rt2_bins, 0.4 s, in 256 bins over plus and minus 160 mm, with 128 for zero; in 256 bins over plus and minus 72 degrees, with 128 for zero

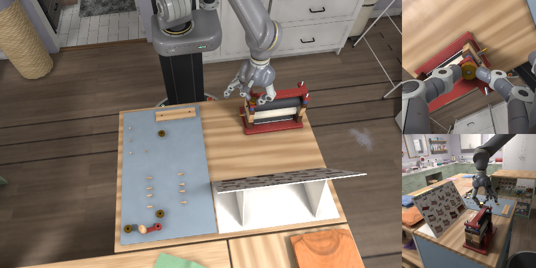R 483 238 204, 0 0 -100, -62 -79 0, 21, tips 0 -23 175, 30 94 176, 0 20 177, -30 94 176. Base. Camera 1158 -5 1055, -54 4 -84, 13 99 -4

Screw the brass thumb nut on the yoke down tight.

0 128 128 128 128 128 128 203 128 114 131 128 128 128 128 147 134 128 128 128 128 128 128
